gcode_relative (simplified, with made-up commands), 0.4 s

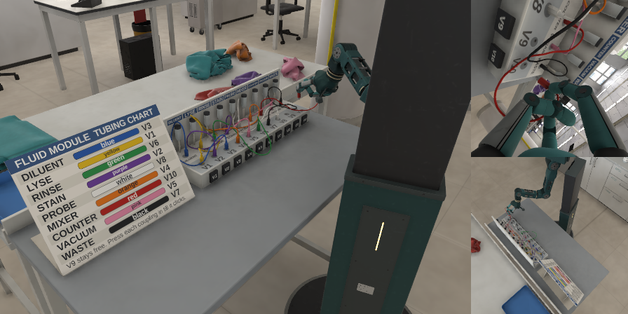R 371 367 1027, 28 80 -53, 18 50 85, 14, tips 0 29 106, 7 4 148, -7 4 149. Base. Camera -1025 65 1625, 78 32 -54, 38 -92 0

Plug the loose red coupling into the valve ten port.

G91 G1 X2.9 Y3.8 Z-31.2 A0.0 B0.0 C0.0 S17.3
